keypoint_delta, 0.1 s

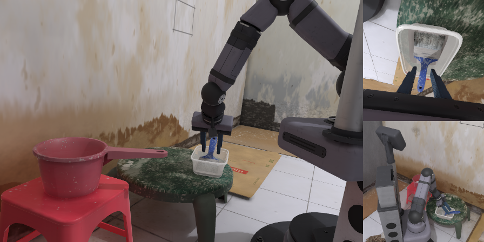R 135 300 957, 13 80 59, -98 0 22, 42. Camera 563, 2 21 98, 100 -9 0

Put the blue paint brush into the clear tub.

R499480492504500498495500500
